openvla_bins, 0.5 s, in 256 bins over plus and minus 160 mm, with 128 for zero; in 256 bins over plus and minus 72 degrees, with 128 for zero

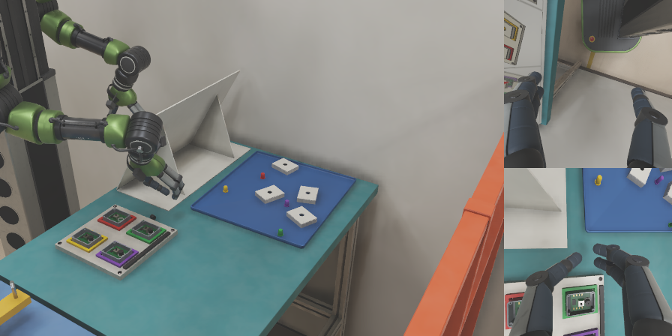R -209 59 1380, 40 62 68, 85 1 -52, 16, tips 0 -17 145, 12 16 146, -12 16 147. L -383 -119 1687, 11 88 46, -93 -8 36, 126, tips 0 75 145, 12 -74 147, -12 -74 147. Base. Camera 1695, 1 -86 -50

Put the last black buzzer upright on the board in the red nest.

101 153 144 120 118 132 33 128 128 128 128 128 128 128 128 128 128 128 128 128 128 128 255 128 128 128 128 128 128 128 128 128 128 128 128
